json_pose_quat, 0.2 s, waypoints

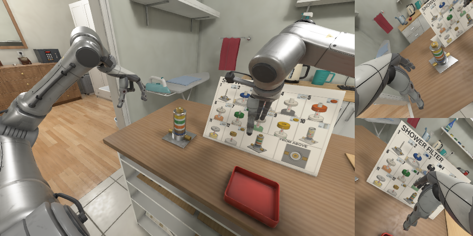R 607 87 1044, 0 0 -100, 100 0 0, 104, tips 9 -10 133, 25 112 135, 7 113 135, -11 113 131. L 452 509 1078, 0 0 -100, -100 6 0, 94, tips 10 4 134, 26 -106 136, 6 -107 135, -11 -44 71. Head 35 28. Camera 129 56 1282, 72 51 -47, 58 -81 0
{"right": {"position": [0.607, 0.087, 1.044], "rotation": [0.000, 0.707, 0.707, -0.001], "gripper": 0.104, "thumb": [0.009, -0.010, 0.133], "index": [0.025, 0.112, 0.135], "middle": [0.007, 0.113, 0.135], "ring": [-0.011, 0.113, 0.131]}, "left": {"position": [0.452, 0.509, 1.078], "rotation": [0.002, 0.687, -0.727, -0.001], "gripper": 0.094, "thumb": [0.010, 0.004, 0.134], "index": [0.026, -0.106, 0.136], "middle": [0.006, -0.107, 0.135], "ring": [-0.011, -0.044, 0.071]}, "head": [0.619, 0.489]}

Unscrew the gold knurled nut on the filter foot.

{"left": {"position": [0.461, 0.499, 1.079], "rotation": [-0.001, 0.638, -0.770, -0.001], "gripper": 0.080, "thumb": [0.011, -0.001, 0.134], "index": [0.026, -0.096, 0.135], "middle": [0.006, -0.096, 0.135]}}
